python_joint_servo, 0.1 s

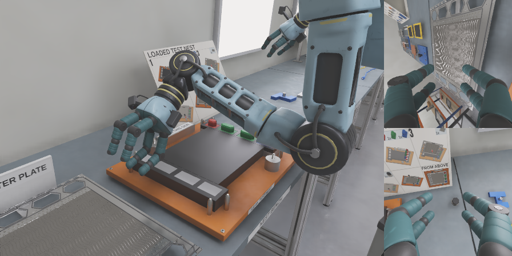R joints 23 53 -26 126 37 -79 129, 520 -238 273, 64 7 -76, 10 -99 0, 50, tips 19 -33 131, 19 33 131, -19 33 131, -19 -33 131. L joints -14 -4 16 123 -51 -101 75, 273 473 155, -20 74 -64, 17 -62 -77, 46, tips 19 31 131, 19 -31 131, -19 -31 131, -19 31 131. Torso joints 861. Base. Camera -183 688 449, 71 -57 -41, -61 -79 4
right.servo_j([0.396, 0.923, -0.451, 2.207, 0.641, -1.384, 2.249])
right.gripper.move(0.050)
right.move_thumb(0.019, -0.033, 0.131)
right.move_index(0.019, 0.033, 0.131)
right.move_middle(-0.019, 0.033, 0.131)
right.move_ring(-0.019, -0.033, 0.131)
left.servo_j([-0.241, -0.065, 0.282, 2.147, -0.889, -1.761, 1.306])
left.gripper.move(0.046)
left.move_thumb(0.019, 0.031, 0.131)
left.move_index(0.019, -0.031, 0.131)
left.move_middle(-0.019, -0.031, 0.131)
left.move_ring(-0.019, 0.031, 0.131)
torso.move(0.861)
base.move(0.000, 0.000, 0.000)

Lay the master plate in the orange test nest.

left.servo_j([-0.260, -0.078, 0.285, 2.072, -0.882, -1.693, 1.378])
